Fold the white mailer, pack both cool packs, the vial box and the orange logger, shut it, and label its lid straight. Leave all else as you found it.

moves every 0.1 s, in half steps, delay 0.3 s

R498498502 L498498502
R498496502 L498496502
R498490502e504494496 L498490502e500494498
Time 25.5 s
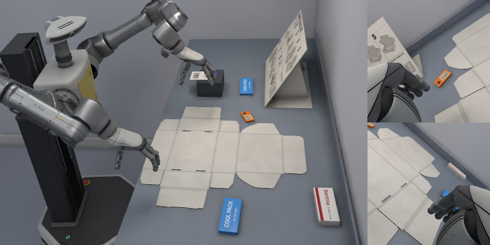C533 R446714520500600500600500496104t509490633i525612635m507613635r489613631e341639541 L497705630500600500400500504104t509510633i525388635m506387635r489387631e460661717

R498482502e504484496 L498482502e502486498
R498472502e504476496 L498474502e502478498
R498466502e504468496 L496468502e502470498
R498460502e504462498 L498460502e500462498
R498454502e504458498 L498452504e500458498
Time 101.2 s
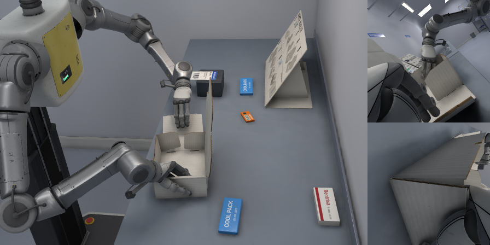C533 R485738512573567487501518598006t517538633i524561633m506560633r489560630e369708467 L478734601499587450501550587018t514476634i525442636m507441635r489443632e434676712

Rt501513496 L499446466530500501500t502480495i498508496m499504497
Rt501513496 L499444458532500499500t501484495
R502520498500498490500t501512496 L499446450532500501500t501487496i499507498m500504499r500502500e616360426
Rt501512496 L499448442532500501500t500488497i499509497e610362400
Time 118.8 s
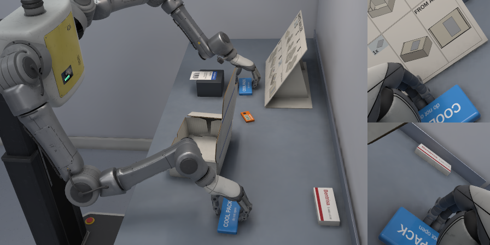C533 R517740489502600499598498479053t513515634i525584635m506584635r489584632e407715499 L551740679502600499401502512054t512487634i524418636m506417635r489418632e460636708

Rt501522496 L496480498t501478497i499512498m500507498
Rt501522496 Lt501478497
Rt501522496 Lt501477497
Rt501522496 Lt501478497
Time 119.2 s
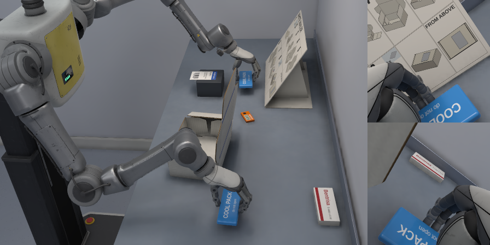C533 R517731489503600499598497479053t513514634i524583636m506584635r489584631e410714498 L551731679503600499401503512053t512487634i525418636m506418636r489418631e459628709

Rt501522496 Lt501478497
Rt501522497 L496494498t501478497
R494496498t501522497i500489498 L496492498t501477497
Rt501522497 Lt501477497
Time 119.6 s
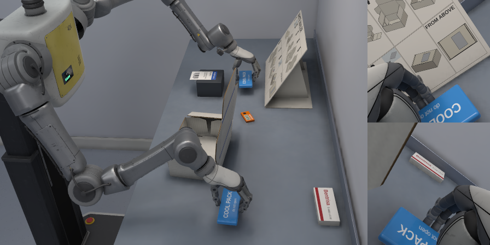C533 R517731489502600499598497479053t513514634i525583636m506584635r489584632e410714498 L551731679502600499401502512053t512487634i525418636m506418635r489418631e459628709

Rt501522496 Lt501478497
Rt501522496 Lt501478497
Rt501522496 Lt501477497
R486490506t501522497r500497499 L490488492500502498500t501477497
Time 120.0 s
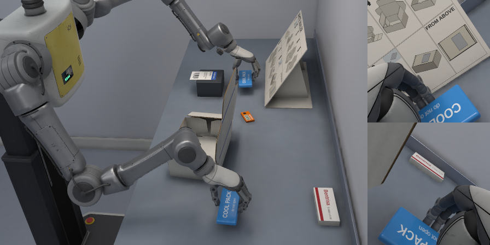C533 R516731488502600499598497479053t513514634i525583635m507583635r489584632e410714498 L551731679502600499401502512053t512487634i525418636m506418635r489418631e459627710

R453464525t501522497 L473462473498508496500t501478497
R421442544t501522497 L451440453498514494500t501478497
R401442558t501522497e454516497 L435442437498520492500t501477497
R398454570502500502500t501522497e454516495 L430456426496524490500t501477497
R408464580502500504500t501522497e466514511 L428468422496524490500t501478497
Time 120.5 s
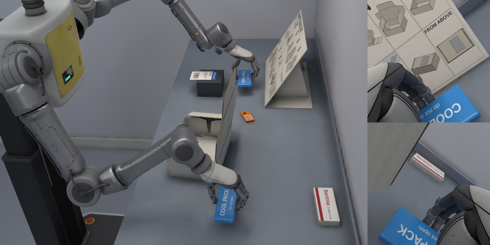C533 R513728491502600499598497479053t513514634i525583635m507583635r489584631e407715499 L549728677504600499401504514053t512487634i525418636m506418635r489418631e457626711

R428470594t501522496e486508512 L428474422496524492500t501478497
R462476611t501522496e514496504 L428478420494524492500t501477497
R491482622500500502500t501522497e540490513 L426482420494526492500t501477497
R511486626500502496500t501522497e554486515 L426484420496526490500t501478497
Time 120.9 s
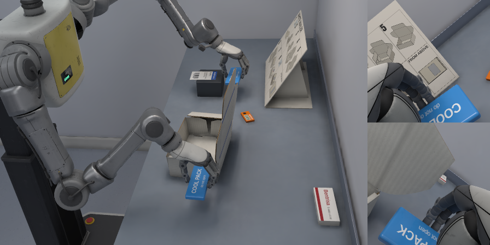C533 R493718505503600499598497479053t513514634i525583635m507583635r489584631e397719500 L536718663511599496405511529053t512487634i525418636m506418635r489418631e448622718

R519492626498502490500t501522497e558482507 L435486431496522492500t501478497
R519500626496504484500t501522496e556480503 L459492457496514496500t501477497
R519518622498504482500t501522496e546486519 Lt501477497
R520548608500504488500t501522497e523498541 Lt501478497
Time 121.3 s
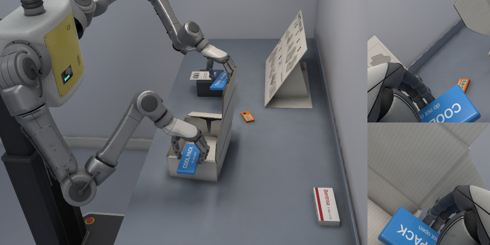C533 R490714530504600498597496478053t513514634i525583635m507583635r489584631e402718503 L521714646517598492413519545053t512487634i525418636m506418635r489418631e444624721

R518576586502504500500t501522497e505506550 Lt501478497
R515602554506502516500t501522497e495508542 Lt501478497
R509606526510500522500t501522497e493506524 Lt501477497
R504578508508500514500t501522497r500498500e496502502 Lt501477497
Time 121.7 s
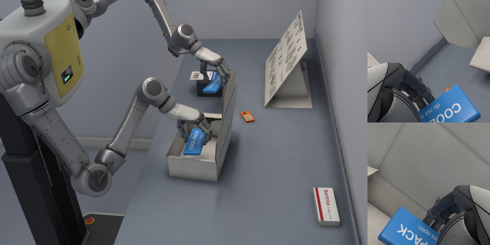C533 R495719555514599495596485475053t513514634i525583635m507583635r489584631e411715507 L516713641518598489416521550053t512487634i525418636m506418635r489418631e443626722

R498540500504500504500t501522497e502498490 Lt501478497
Rt501522497 L496496498t501478497
R498502498t501522497 Lt501477497
Rt501522497 Lt501477497
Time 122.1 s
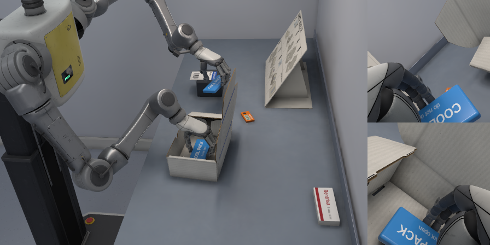C533 R497739563503600499596497473053t513514634i525583635m507583635r489584631e410716512 L517713641518598489416521550053t512487634i525418636m506418635r489418631e443625722

Rt501522497 Lt501478497
Rt501522497 Lt501478497
Rt501522497 Lt501477497
Rt501522497 L498498498t501477497
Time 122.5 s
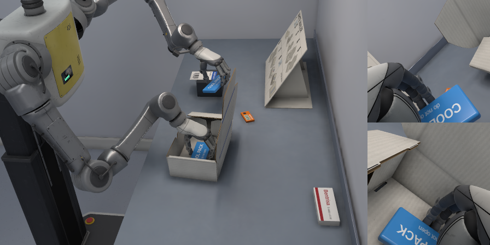C533 R497740563503600499596497474053t513514634i525583635m507583635r489584631e410716511 L516713641518598489416521550053t512487634i525418636m506418635r489418631e443625722

Rt501522497 L500500498t501478497
Rt501522497 Lt501478497
Rt501522497 Lt501477497
Rt501522497 Lt501477497
Rt501520497i499490498m500494498 Lt501478497
Rt500509499i499496499m500497499r500499500 Lt501478497
Rt500499500i500501500m500500501r500501500 Lt501477497
Rm500501500 Lt501477497
Rr500501500 Lt501478497
Rt500499500i500501500m500501500r500501500 Lt501478497
